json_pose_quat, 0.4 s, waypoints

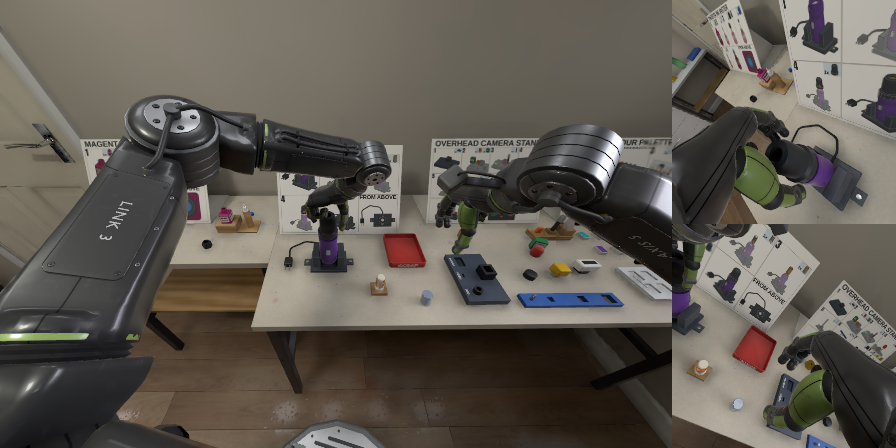R 467 -125 250, 1 0 -100, 98 21 1, 56, tips 15 11 124, 23 82 125, 6 82 125, -10 40 66, -22 39 60. L 540 143 170, 0 1 -100, -27 -96 -1, 64, tips 15 -7 124, 24 -87 125, 6 -86 125, -10 -40 62, -22 -40 56. Base. Camera 106 18 552, 73 18 -66, 23 -97 0
{"right": {"position": [0.467, -0.125, 0.250], "rotation": [0.001, 0.629, 0.778, 0.003], "gripper": 0.056, "thumb": [0.015, 0.011, 0.124], "index": [0.023, 0.082, 0.125], "middle": [0.006, 0.082, 0.125], "ring": [-0.010, 0.040, 0.066], "little": [-0.022, 0.039, 0.060]}, "left": {"position": [0.540, 0.143, 0.170], "rotation": [0.003, -0.990, 0.138, 0.000], "gripper": 0.064, "thumb": [0.015, -0.007, 0.124], "index": [0.024, -0.087, 0.125], "middle": [0.006, -0.086, 0.125], "ring": [-0.010, -0.040, 0.062], "little": [-0.022, -0.040, 0.056]}, "base": [0.000, 0.000, 0.000]}

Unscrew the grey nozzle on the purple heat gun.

{"right": {"position": [0.467, -0.124, 0.250], "rotation": [0.002, 0.629, 0.777, 0.002], "index": [0.023, 0.083, 0.125], "little": [-0.021, 0.039, 0.060]}, "left": {"position": [0.540, 0.144, 0.170], "rotation": [0.002, -0.854, 0.519, 0.002], "gripper": 0.062, "thumb": [0.015, -0.009, 0.125], "index": [0.024, -0.085, 0.125], "middle": [0.006, -0.085, 0.125], "ring": [-0.010, -0.040, 0.065], "little": [-0.021, -0.039, 0.059]}}
